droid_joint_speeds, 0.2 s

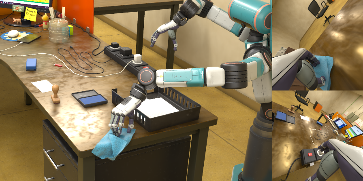R joints 127 14 -82 102 -105 97 -93, 546 79 171, 0 0 -100, 100 0 0, 93, tips 15 -10 122, 21 103 119, 4 105 123, -13 105 119, -28 101 98. L joints -23 105 29 78 67 -59 48, 568 674 17, -11 17 -98, -73 -69 -4, 42, tips 15 -19 122, 21 -76 123, 4 -76 123, -12 -76 120, -28 -78 107. Torso joints 143. Camera 167 2120 858, 22 -89 -41, -96 -26 5

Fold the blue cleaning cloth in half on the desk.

[0.00, 0.00, 0.00, 0.00, 0.00, 0.00, 0.00, 0.00, 0.000, 0.000, 0.000, 0.000, 0.000, 0.000, 0.000, 0.000, 0.000, 0.000, 0.000, 0.000, 0.000, 0.000, 0.000, -0.18, 0.21, 0.03, -0.06, 0.14, 0.09, 0.09, 0.53, 0.000, 0.000, 0.000, 0.000, 0.000, 0.000, 0.000, 0.000, 0.000, 0.000, 0.000, 0.000, 0.000, 0.000, 0.000, 0.000]
